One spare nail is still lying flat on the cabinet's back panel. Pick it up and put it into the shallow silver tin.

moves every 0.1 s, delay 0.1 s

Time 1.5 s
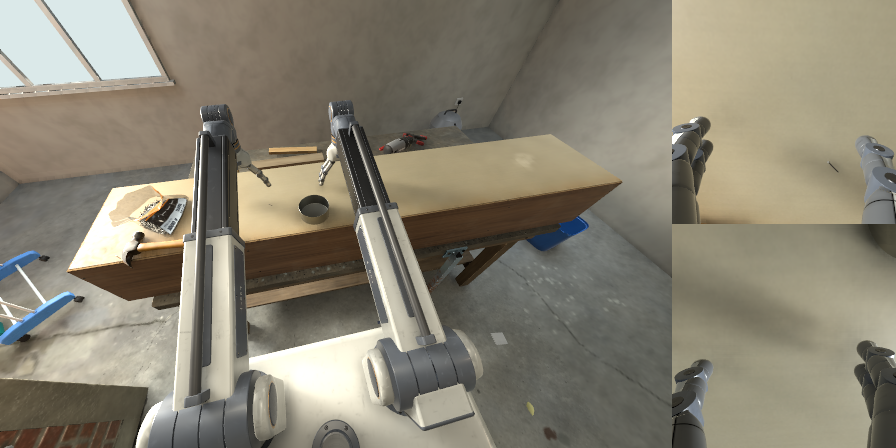C552 R501638418500600500402500479126t500425646i512574647m488574647e506582394 L418633400500600500598500521126t500575645i512426647m488426647e423578376

R500499499 L500499499
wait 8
L501498499t500499500i500501500m500501500
L502498498500499500500t500491500i500509500m500509500
L503499498500497500500t500488500i500512500m500512500
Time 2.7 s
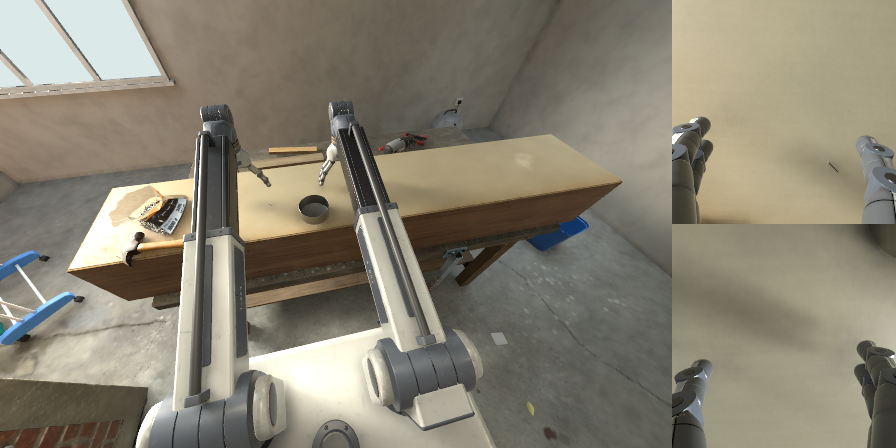C552 R501638418500600500402500479126t500425646i512574647m488574647e506582394 L418633400500600500598500521126t500575645i512426647m488426647e423578376

L505500497500494500500t500489500i500511500m500511500
L507501495500491500500t500492500i500511500m500511500
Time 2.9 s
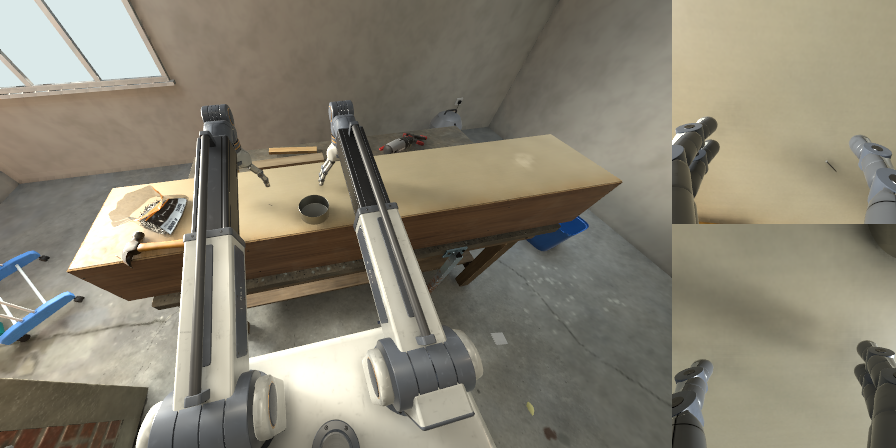C552 R501638418500600500402500479126t500425646i512574647m488574647e506582394 L419633400500600500597500523116t500567646i512434647m488434647e424578376

L510501493500489500500t500493500i500511500m500511500
L513502492500487500500t500494500i500511500m500511500
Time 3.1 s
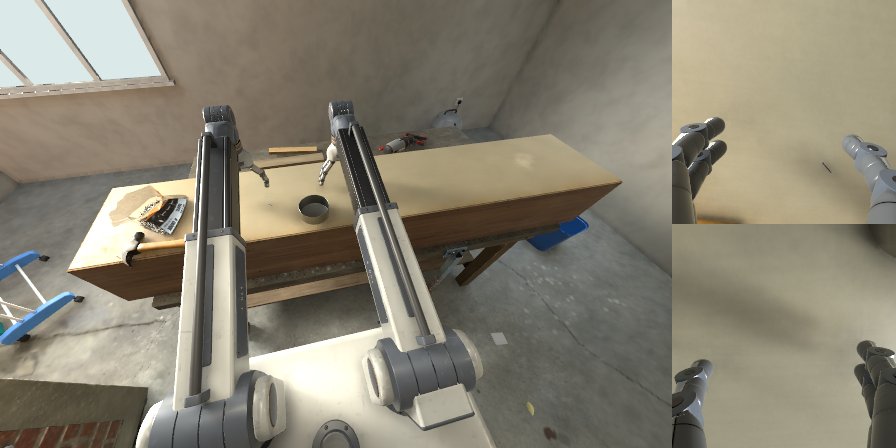C552 R501638418500600500402500479126t500425646i512574647m488574647e506582394 L420634399500600500596500529104t500562646i512440647m488440647e425579375

L515502491500485500500t500494500i500511500m500511500
L516502490500483500500t500494499i500511496m500511496
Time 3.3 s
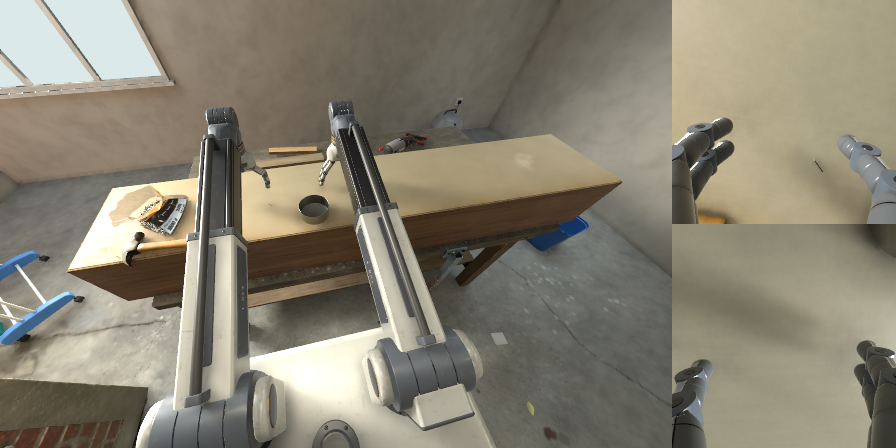C552 R501638418500600500402500479126t500425646i512574647m488574647e506582394 L423635398500600500592500538093t500557646i512447647m488447647e427579374

L516502490500482500500t500493499i500511492m500511492
L516502490500481500500t500492500i500513486m500513486
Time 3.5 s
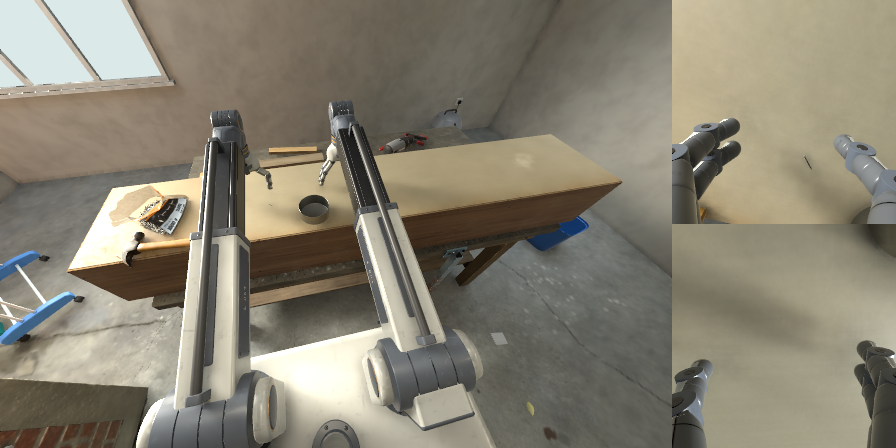C552 R501638418500600500402500479126t500425646i512574647m488574647e506582394 L426635396500600500587500550082t500554646i512454646m488454646e430580372

L516503490500482500500t500491497i500512487m500512487
L516503491500483500500t500491494i500511492m500511492
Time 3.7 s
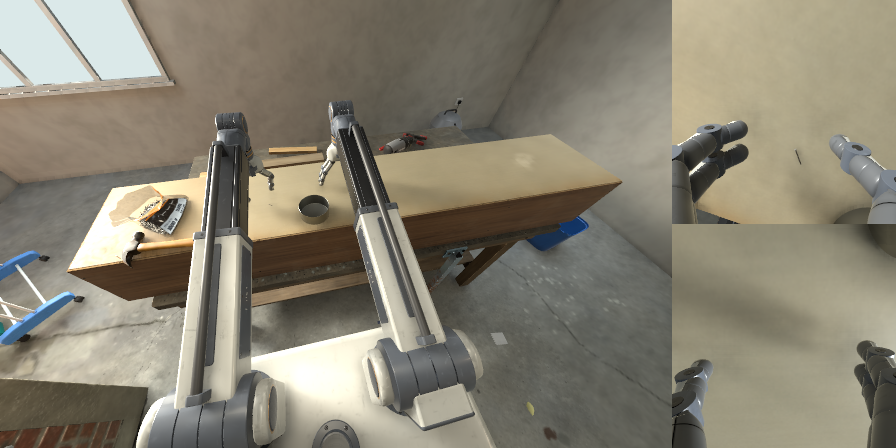C552 R501638418500600500402500479126t500425646i512574647m488574647e506582394 L429636394500600500579500561069t500549645i512463639m488463639e433581370

L515502491500484500500t500491490i500510497m500510497
L514501491500485500500t500487487i500511499m500511499
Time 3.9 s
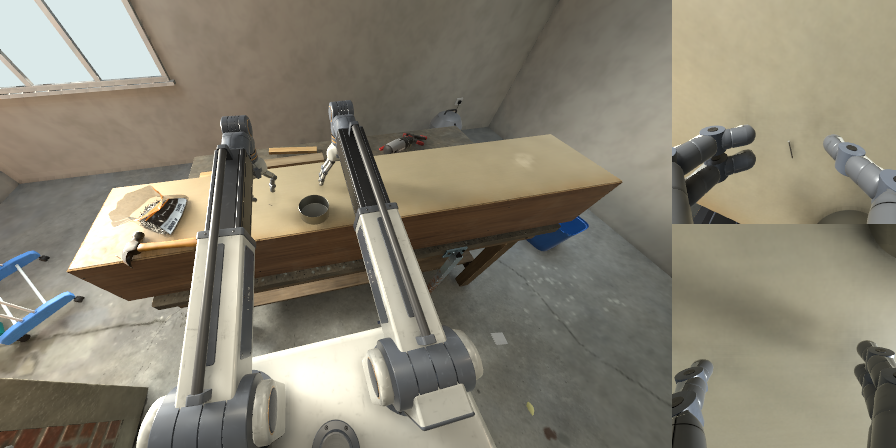C552 R501639418500600500402500479126t500425646i512574647m488574647e506582394 L433637392500600500571500571056t500543643i512470631m488470631e436582368

L511501492500488500500t500489490i500513500m500513500
L509501494500490500500t500492494i500505500m500505500
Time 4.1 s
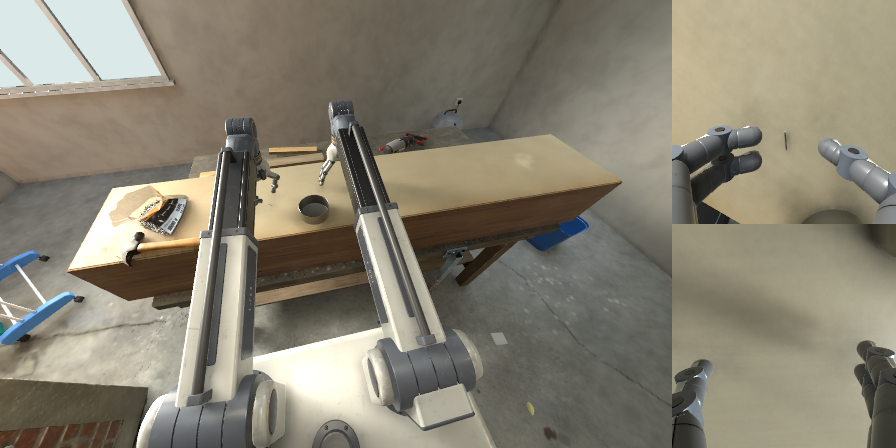C552 R501639418500600500402500479126t500425646i512574647m488574647e506582394 L436638391500600500562500578042t500536636i512476631m488476631e439582366

L506501496500493500500t500495498i500505500m500505500
L504500497500496500500t500495500i500503500m500503500
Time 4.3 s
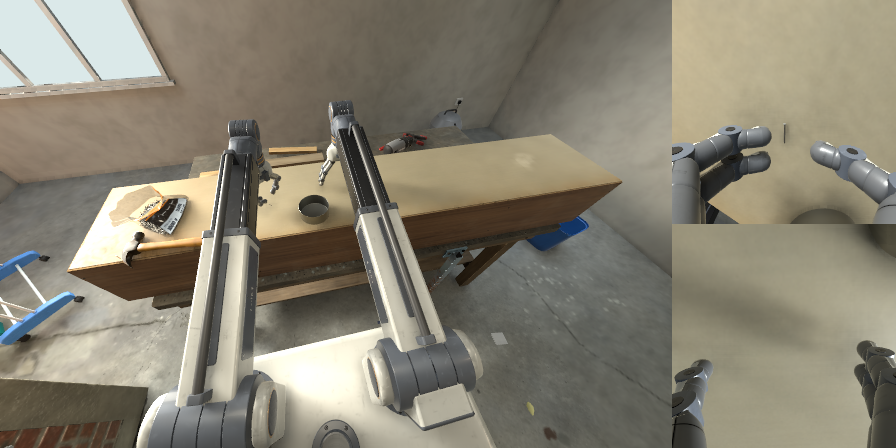C552 R501639418500600500402500479126t500425646i512574647m488574647e506582394 L438638390500600500556500583030t500529630i512483631m488483631e440583365

L502499498t500494500
Lt500492500
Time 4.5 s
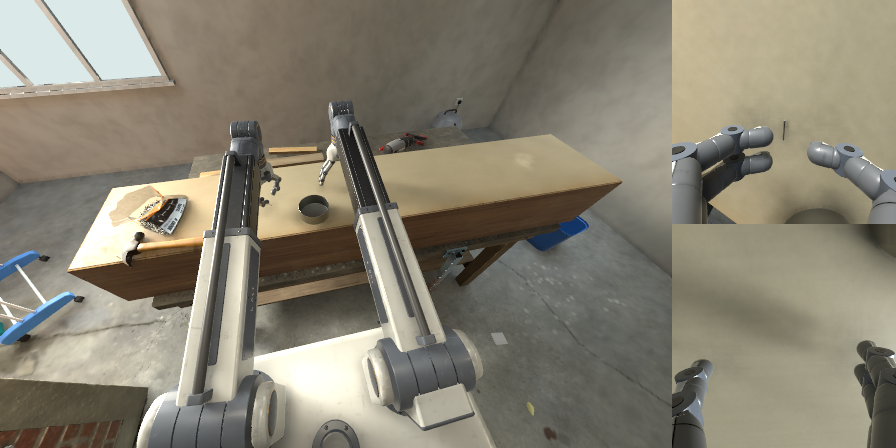C552 R501639418500600500402500479126t500425646i512574647m488574647e506582394 L438638389500600500553500585026t500527629i512484631m488484631e441583365

Lt500493500
Lt500494500
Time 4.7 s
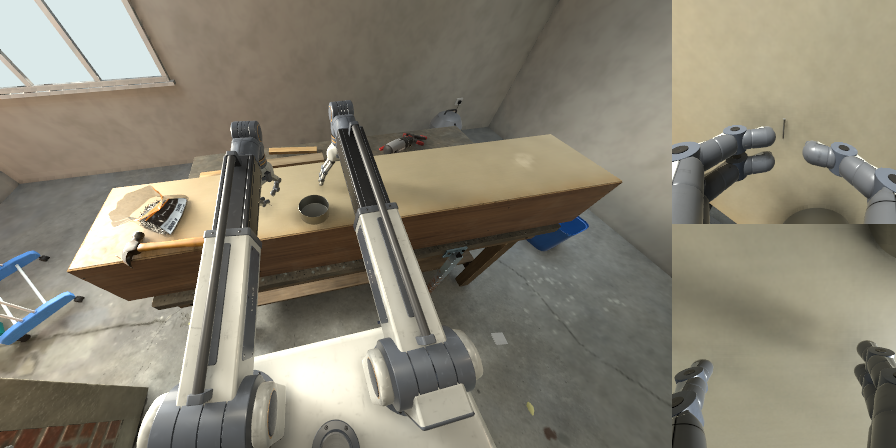C552 R501639418500600500402500479126t500425646i512574647m488574647e506582394 L439638389500600500553500585020t500523630i512485631m488485631e441583365

Lt500495500
Lt500499499i500502499m500502499
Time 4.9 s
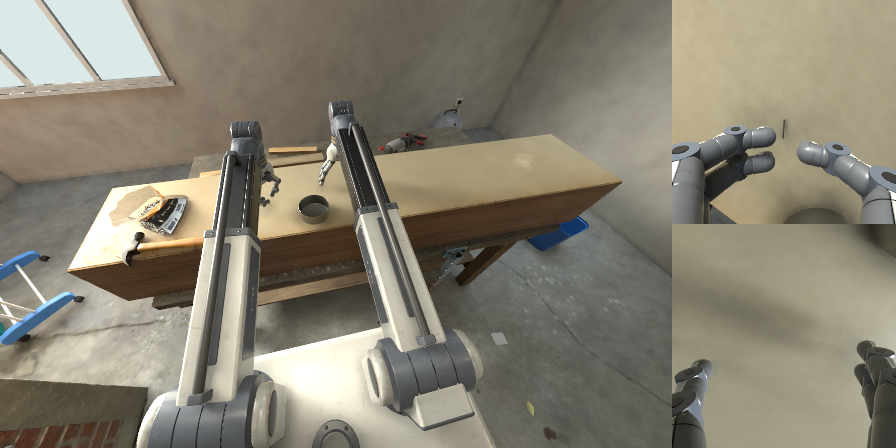C552 R501639418500600500402500479126t500425646i512574647m488574647e506582394 L439638389500600500553500585016t500518630i512486631m488486631e441583365

L500498498t500498500i500501500m500501500
L500497497
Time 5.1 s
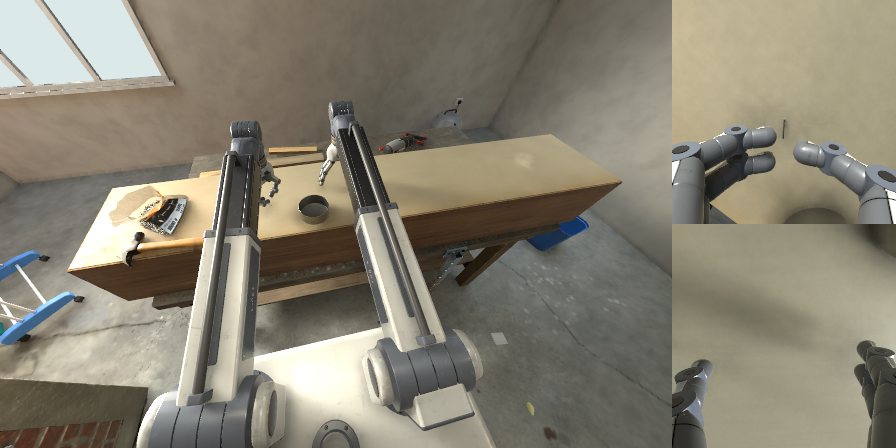C552 R501639418500600500402500479126t500425646i512574647m488574647e506582394 L439638389500600500553500585013t500516629i512486631m488486631e441583365

hold
hold
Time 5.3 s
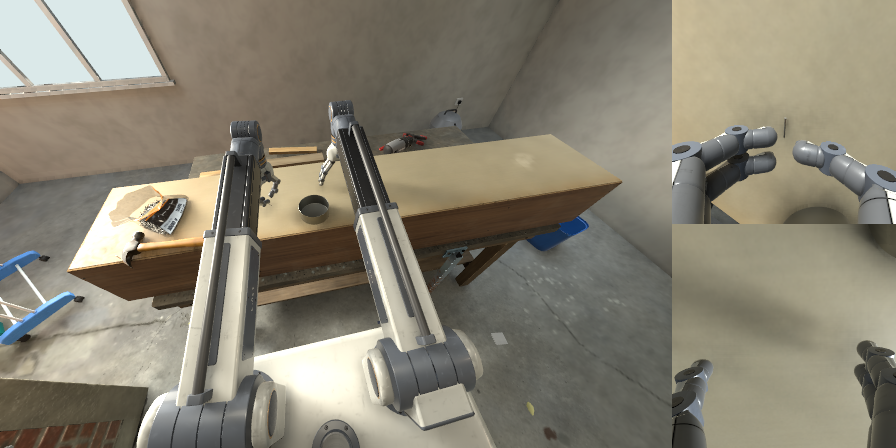C552 R501639418500600500402500479126t500425646i512574647m488574647e506582394 L439638389500600500553500585012t500515630i512486631m488486631e441583364

hold
L500500499
L500501499
L500502499
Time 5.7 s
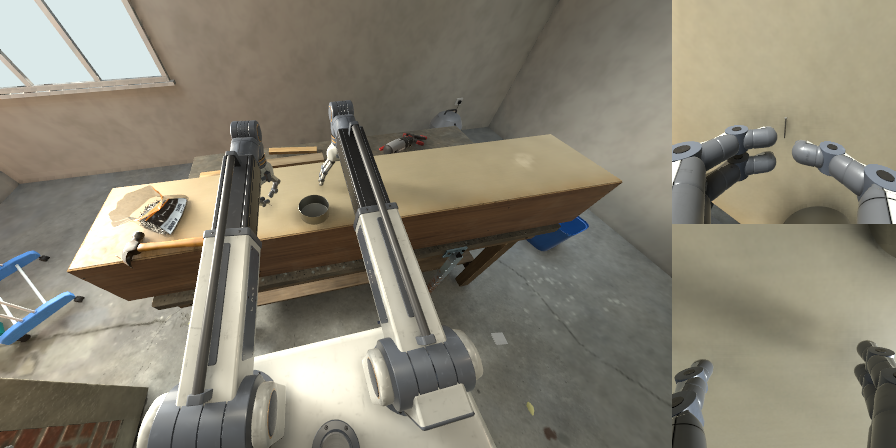C552 R501639418500600500402500479126t500425646i512574647m488574647e506582394 L439638389500600500553500585012t500515630i512486631m488486631e441583364

L500503499
L500504499
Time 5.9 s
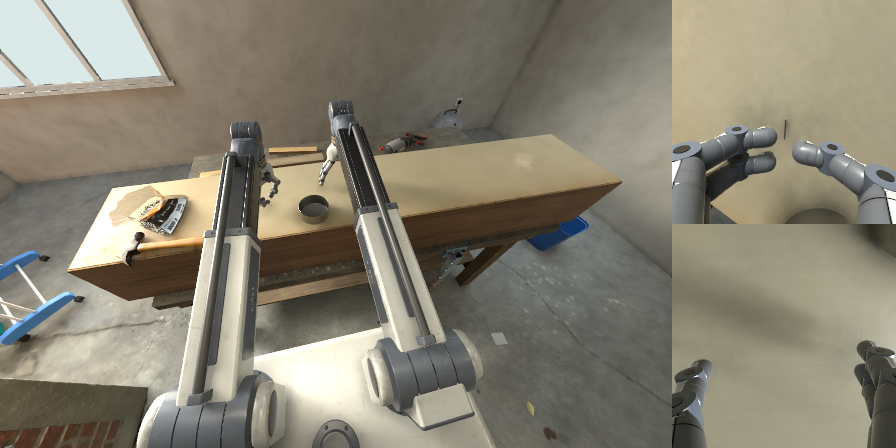C552 R501639418500600500402500479126t500425646i512574647m488574647e506582394 L439639389500600500553500585012t500515630i512486631m488486631e441583364

L500505499
L500505500501499500500
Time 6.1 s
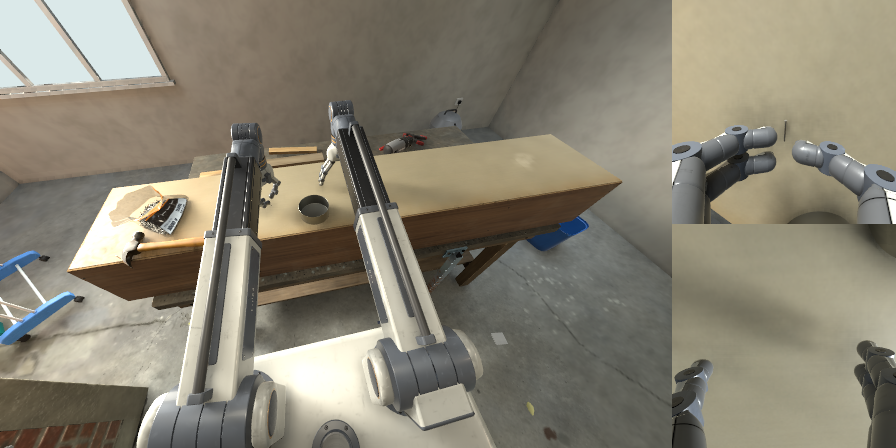C552 R501639418500600500402500479126t500425646i512574647m488574647e506582394 L438640389500600500553500585012t500515630i512486631m488486631e441584364

L500505500
L500504499
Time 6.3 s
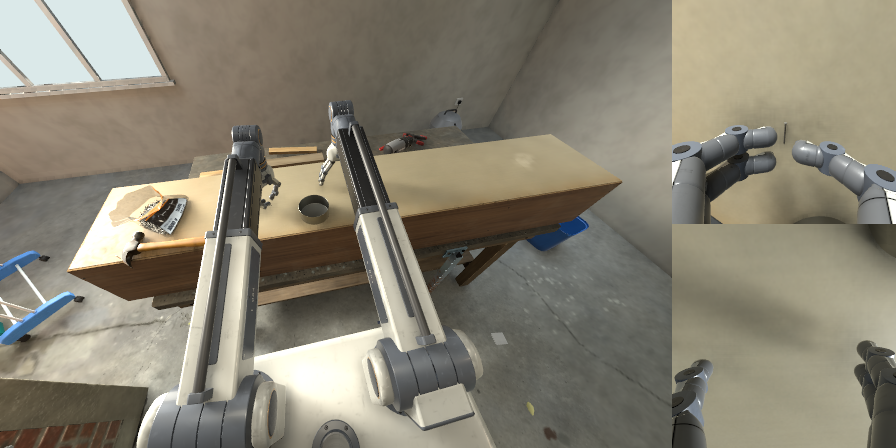C552 R501639418500600500402500479126t500425646i512574647m488574647e506582394 L438641389500600500553500585012t500515630i512486631m488486631e441585364

L500504499
L500504499
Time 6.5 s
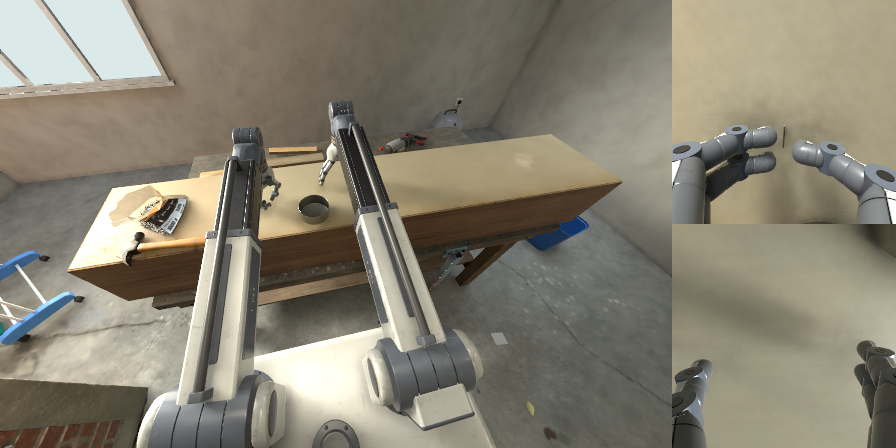C552 R501639418500600500402500479126t500425646i512574647m488574647e506582394 L438643389500600500552500585012t500515630i512486631m488486631e441587364

L500504499
L500503499
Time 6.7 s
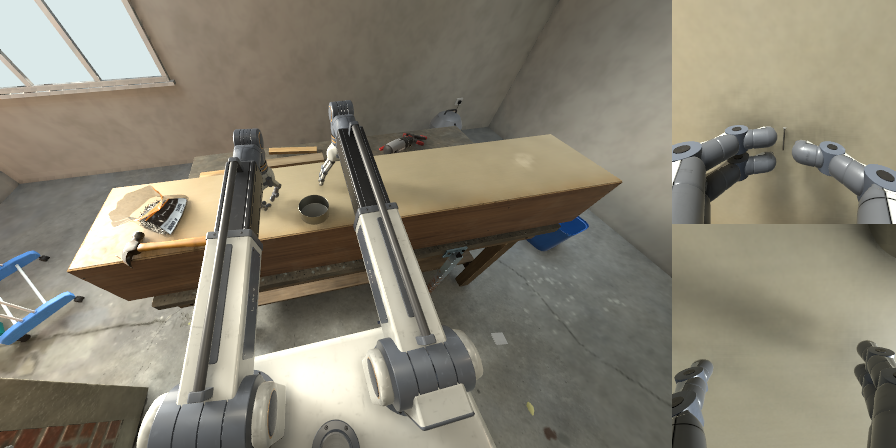C552 R501639418500600500402500479126t500425646i512574647m488574647e506582394 L438644389500600500552500585012t500515630i512486631m488486631e441587364

hold
hold
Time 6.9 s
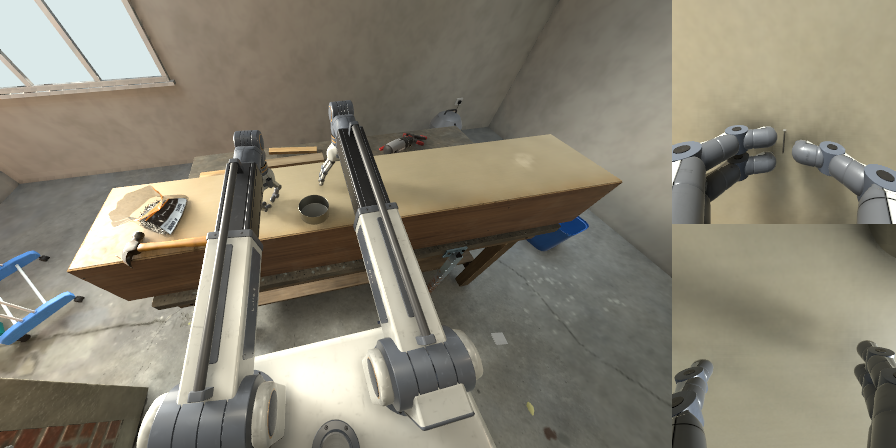C552 R501639418500600500402500479126t500425646i512574647m488574647e506582394 L438645389500600500552500585012t500515630i512486631m488486631e441588364

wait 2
L500499499
L500500499
hold
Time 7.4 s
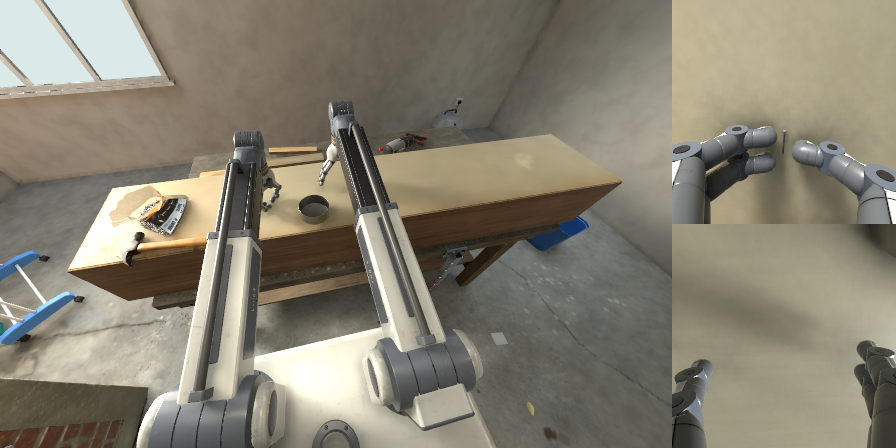C552 R501639418500600500402500479126t500425646i512574647m488574647e506582394 L438645389500600500552500585012t500515630i512486631m488486631e441588364

L500500498
hold
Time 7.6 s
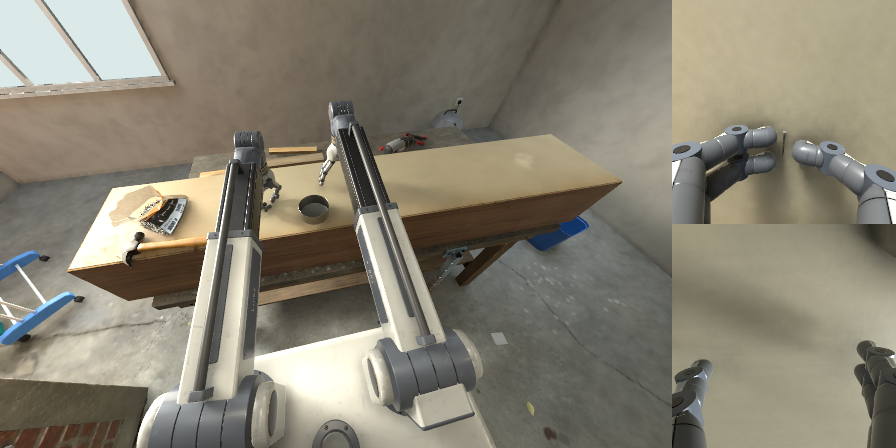C552 R501639418500600500402500479126t500425646i512574647m488574647e506582394 L438645389500600500552500585012t500515630i512486631m488486631e441589364

L500500499
hold
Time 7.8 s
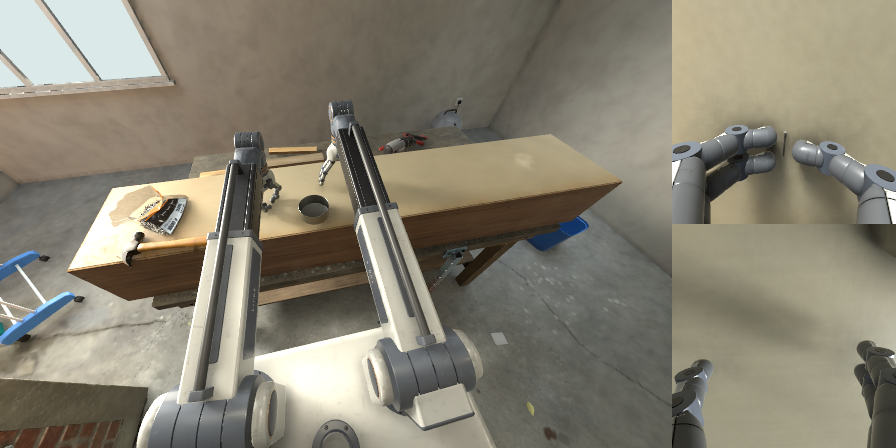C552 R501639418500600500402500479126t500425646i512574647m488574647e506582394 L438646389500600500552500585012t500515630i512486631m488486631e441589364

hold
hold
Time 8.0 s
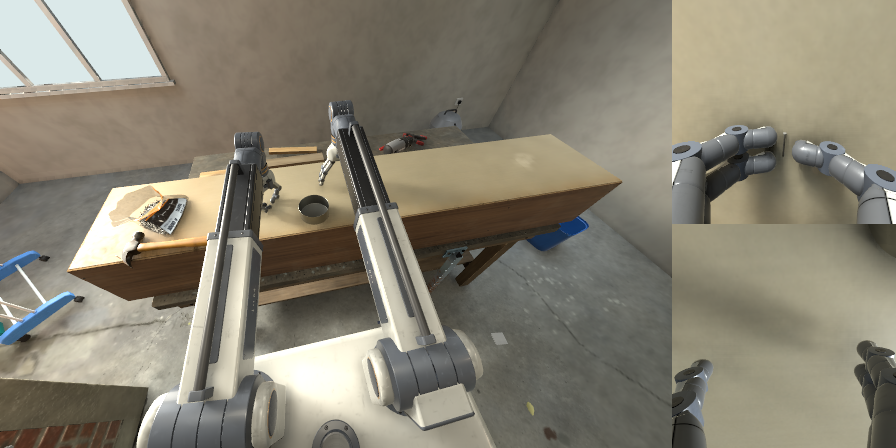C552 R501639418500600500402500479126t500425646i512574647m488574647e506582394 L438646389500600500552500585012t500515630i512486631m488486631e441589364

L500499498
L500500499
L500500499
hold
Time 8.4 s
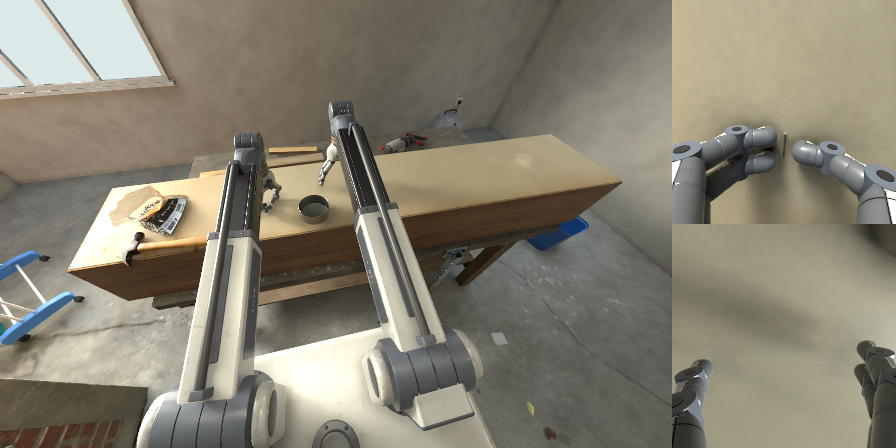C552 R501639418500600500402500479126t500425646i512574647m488574647e506582394 L438646389500600500552500585012t500515630i512486631m488486631e441589364

L500500499i500499500m500499500
hold
Lm500499500
Li500499500
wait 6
Lt500495500i500505500m500505500
hold
